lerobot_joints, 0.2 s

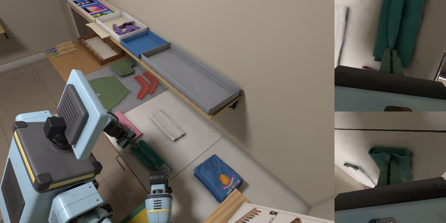R joints 97 74 -61 129 78 -63 -44, 489 -260 799, 40 37 -84, -89 -5 -45, 4. L joints 102 19 -71 122 47 -89 -1, 478 -34 800, 44 -38 -82, -89 -6 -45, 4. Torso joints 258. Base. Camera 195 -604 1831, 44 49 -75, 76 -64 3
{"right_j1.pos": 96.6, "right_j2.pos": 73.6, "right_j3.pos": -61.2, "right_j4.pos": 129.3, "right_j5.pos": 77.6, "right_j6.pos": -63.1, "right_j7.pos": -43.7, "right_grip.pos": 4, "left_j1.pos": 101.7, "left_j2.pos": 19.4, "left_j3.pos": -70.8, "left_j4.pos": 121.7, "left_j5.pos": 46.9, "left_j6.pos": -88.6, "left_j7.pos": -1.3, "left_grip.pos": 3, "t1.pos": 258.3, "forward.pos": 0.0, "left.pos": 0.0, "turn_left.pos": 0.0}

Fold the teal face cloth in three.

{"right_j1.pos": 97.2, "right_j2.pos": 73.0, "right_j3.pos": -61.2, "right_j4.pos": 128.9, "right_j5.pos": 78.5, "right_j6.pos": -64.7, "right_j7.pos": -43.6, "right_grip.pos": 17, "left_j1.pos": 101.5, "left_j2.pos": 19.5, "left_j3.pos": -70.2, "left_j4.pos": 121.5, "left_j5.pos": 48.1, "left_j6.pos": -88.5, "left_j7.pos": -1.4, "left_grip.pos": 17, "t1.pos": 258.4, "forward.pos": 0.1, "left.pos": 0.0, "turn_left.pos": 0.0}
